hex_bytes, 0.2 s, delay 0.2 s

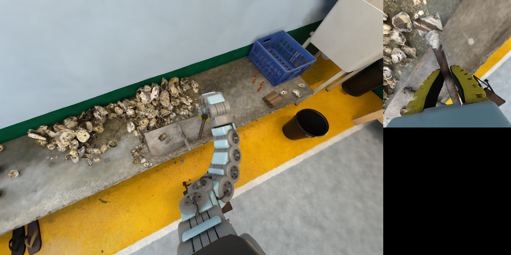R 87 791 371, 0 100 -1, 96 0 -27, 15. Base. Camera 902, 0 93 36, 100 0 0

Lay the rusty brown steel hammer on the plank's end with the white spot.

8A38CD8387FD7F99CEF02800800800
